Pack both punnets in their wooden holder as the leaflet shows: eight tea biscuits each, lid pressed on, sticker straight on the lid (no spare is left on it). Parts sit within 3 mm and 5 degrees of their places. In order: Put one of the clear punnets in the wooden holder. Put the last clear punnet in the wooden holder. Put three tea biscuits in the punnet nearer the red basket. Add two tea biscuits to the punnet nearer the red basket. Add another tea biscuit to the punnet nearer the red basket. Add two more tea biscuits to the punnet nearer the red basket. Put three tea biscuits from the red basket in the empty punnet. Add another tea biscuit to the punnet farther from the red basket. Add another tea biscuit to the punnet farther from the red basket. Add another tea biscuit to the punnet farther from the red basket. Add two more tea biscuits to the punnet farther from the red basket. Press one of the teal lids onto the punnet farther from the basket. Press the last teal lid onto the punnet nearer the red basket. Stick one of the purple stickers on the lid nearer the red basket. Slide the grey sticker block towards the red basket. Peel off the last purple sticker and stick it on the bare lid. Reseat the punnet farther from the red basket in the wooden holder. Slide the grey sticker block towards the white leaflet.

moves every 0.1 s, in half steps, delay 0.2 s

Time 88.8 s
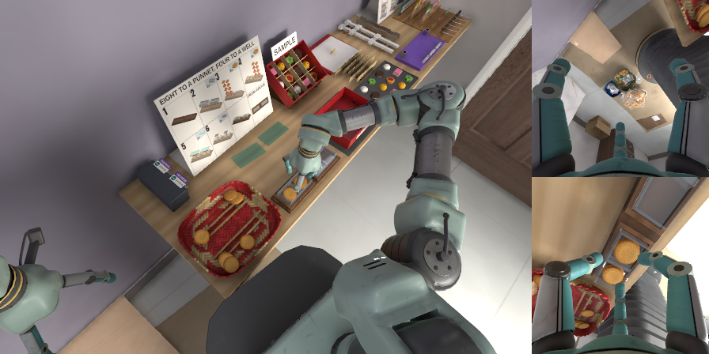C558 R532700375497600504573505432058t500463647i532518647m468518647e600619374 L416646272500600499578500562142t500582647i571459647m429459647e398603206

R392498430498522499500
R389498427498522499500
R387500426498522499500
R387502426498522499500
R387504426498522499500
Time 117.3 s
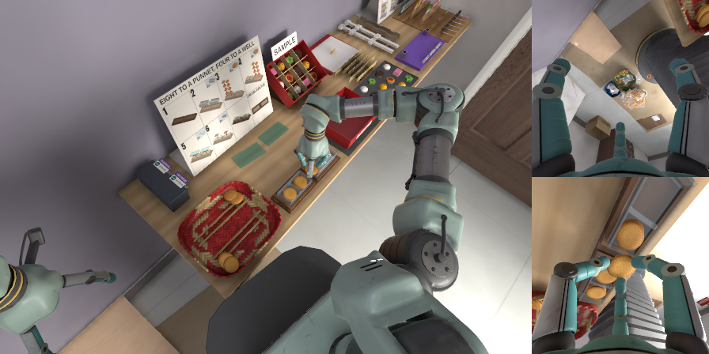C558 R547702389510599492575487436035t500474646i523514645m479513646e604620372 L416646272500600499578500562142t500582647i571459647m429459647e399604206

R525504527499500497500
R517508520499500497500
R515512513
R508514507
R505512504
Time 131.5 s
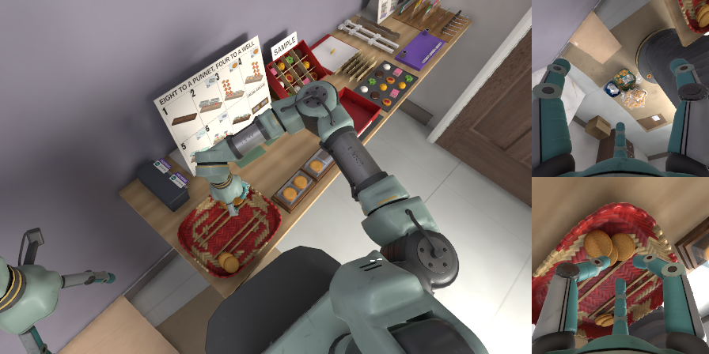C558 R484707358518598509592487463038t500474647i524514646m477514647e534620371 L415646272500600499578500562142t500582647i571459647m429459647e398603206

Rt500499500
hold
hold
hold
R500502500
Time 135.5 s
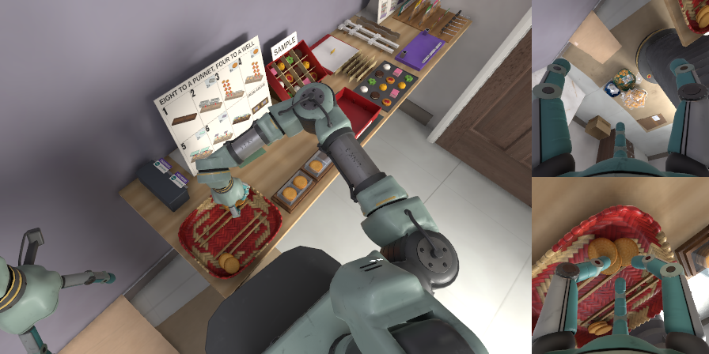C558 R485710357518597513594486468035t500475647i523513646m478513647e533622371 L416646272500600499578500562142t500582647i571459647m429459647e399603206

hold
Rt500499500
hold
hold
hold
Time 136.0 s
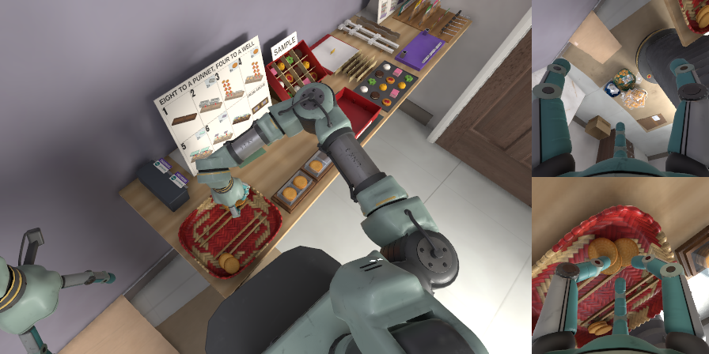C558 R485710357518597513594486468036t500474646i523513646m478513647e533622371 L416646272500600499578500562142t500582647i571459647m429459647e399603206

hold
hold
hold
hold
hold
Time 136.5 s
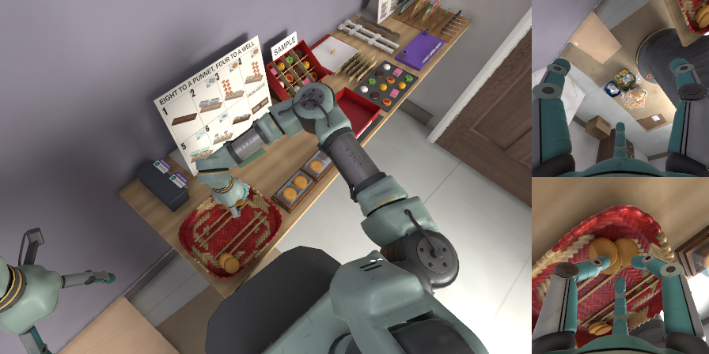C558 R485710357518597513594486468036t500474646i523513646m478513647e533622371 L416646272500600499578500562142t500582647i571459647m429459647e399603206

Rt500499501
hold
hold
hold
hold
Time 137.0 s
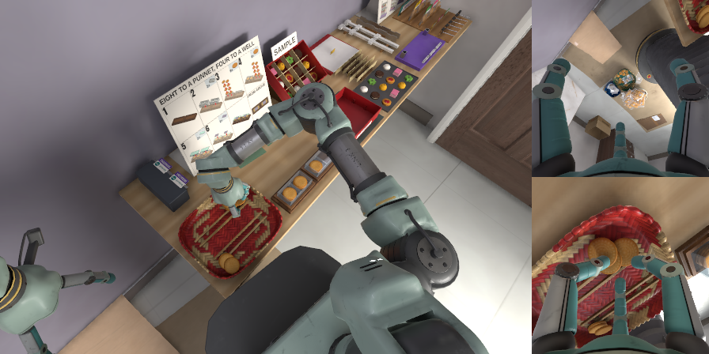C558 R485710357518597513594486468036t500474647i523513646m478513647e533622371 L416646272500600499578500562142t500582647i571459647m429459647e399603206

hold
Rt500501500
hold
hold
hold
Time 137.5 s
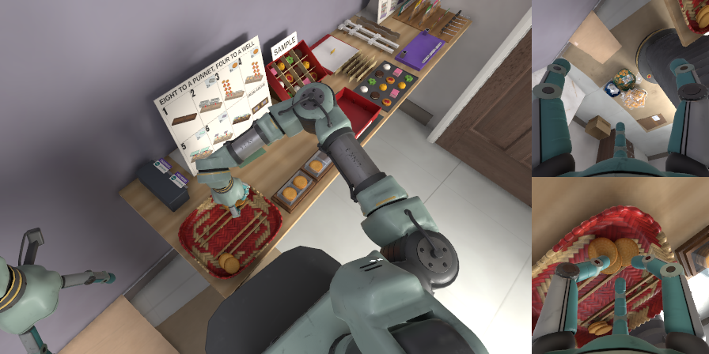C558 R485710357518597513594486468036t500474647i523513646m478513647e533622371 L416646272500600499578500562142t500582647i571459647m429459647e398603206

hold
Rt500499500
hold
hold
hold
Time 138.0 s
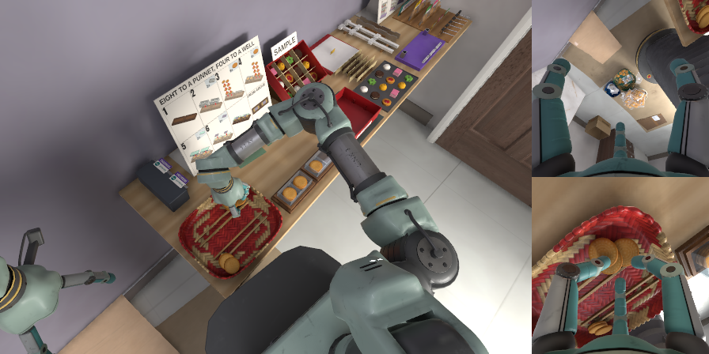C558 R485710357518597513594486468036t500474647i523513646m478513647e533622371 L416646272500600499578500562142t500582647i571459647m429459647e398603206

hold
hold
Rt500500499
hold
hold
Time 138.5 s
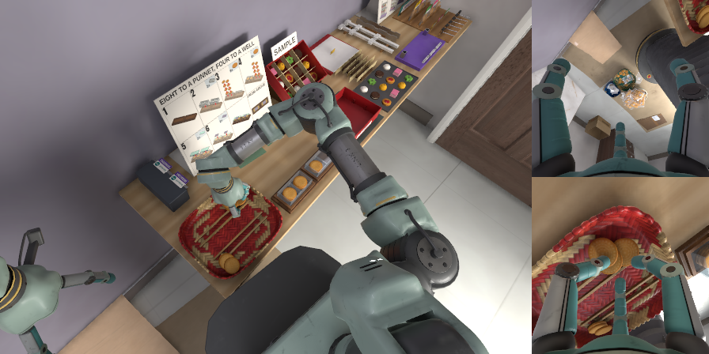C558 R485710357518597513594486468036t500474647i523513646m478513647e533622371 L416646272500600499578500562142t500582647i571459647m429459647e399603206

hold
Rt500500501
hold
hold
hold
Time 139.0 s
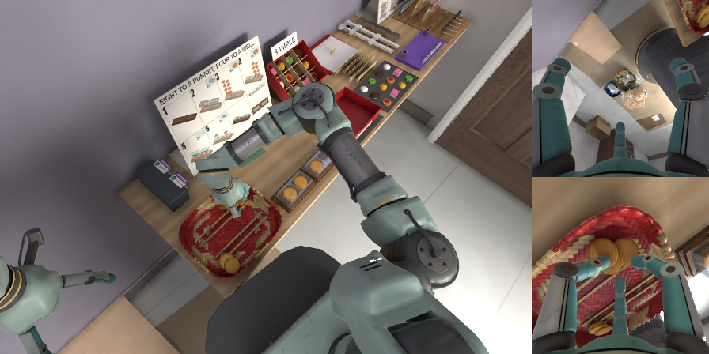C558 R485710357519597513594486468036t500474646i523513646m478513647e533622371 L416646272500600499578500562142t500582647i571459647m429459647e399603206

hold
hold
hold
hold
hold
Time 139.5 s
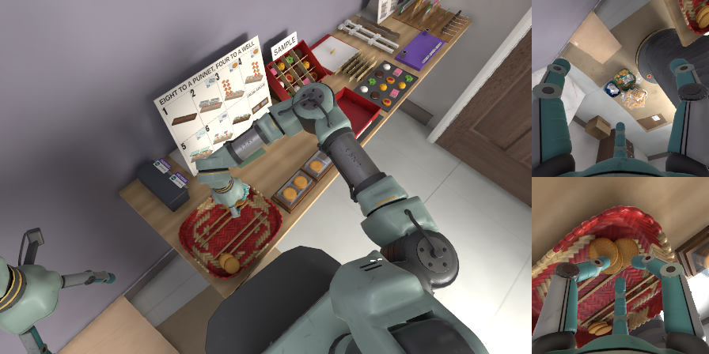C558 R485710357518597513594486468036t500474647i523513646m478513647e533622371 L416646272500600499578500562142t500582647i571459647m429459647e399603206

hold
hold
hold
hold
hold
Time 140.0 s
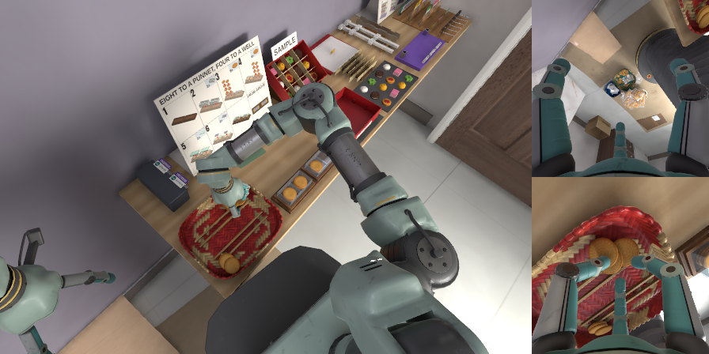C558 R485710357518597513594486468036t500474647i523513646m478513647e533622371 L416646272500600499578500562142t500582647i571459647m429459647e399603206

hold
hold
hold
hold
hold
